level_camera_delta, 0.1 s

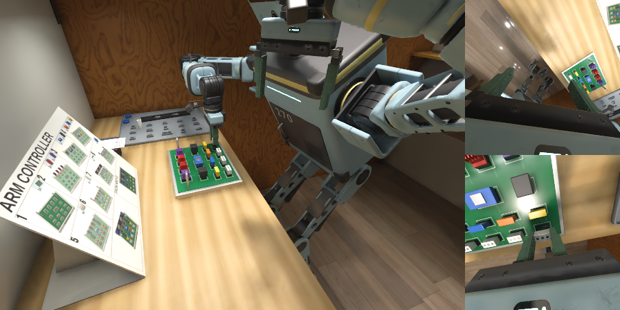R -72 432 784, 0 100 1, -32 -1 95, 29. L 105 133 405, 0 100 0, -85 0 53, 110. Base. Camera 1293, 0 54 84, 100 0 0

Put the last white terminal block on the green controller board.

R500508501500501500491 L500500500
